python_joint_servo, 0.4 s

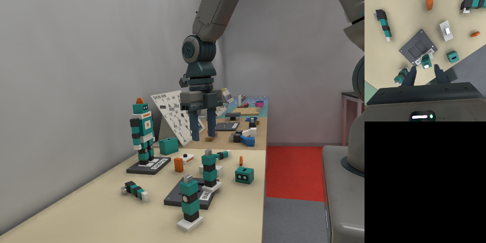R joints -16 18 -25 125 13 38 8, 452 -44 173, 2 0 -100, -44 -90 -1, 46. Torso joints 466. Base. Camera 193 519 321, 49 -85 -17, -87 -48 -9
arm.servo_j([-0.275, 0.317, -0.441, 2.188, 0.223, 0.660, 0.139])
arm.gripper.move(0.046)
torso.move(0.466)
base.move(0.000, 0.000, 0.000)

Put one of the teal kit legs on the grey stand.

arm.servo_j([-0.221, 0.308, -0.375, 2.240, 0.200, 0.599, -0.098])
arm.gripper.move(0.058)
